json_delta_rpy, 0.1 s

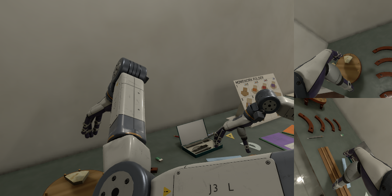R 336 -354 873, 0 0 -100, 100 0 0, 96, tips 15 -12 123, 21 106 124, 4 106 125, -13 107 122, -28 104 102. L 649 5 1017, 0 0 -100, -100 0 0, 96, tips 15 12 123, 21 -106 124, 4 -106 125, -13 -107 122, -28 -104 102. Base. Camera 232 476 1296, 48 -84 -26, -87 -49 -4

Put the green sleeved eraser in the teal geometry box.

{"right": {"grip": 0.93, "index": {"index_x": -1.6, "index_y": 0.0, "index_z": 0.0}, "middle": {"middle_x": 0.5, "middle_y": -23.4, "middle_z": -10.0}, "ring": {"ring_x": 0.0, "ring_y": -22.0, "ring_z": -4.0}, "little": {"little_x": 1.0, "little_y": -14.5, "little_z": 3.5}}}
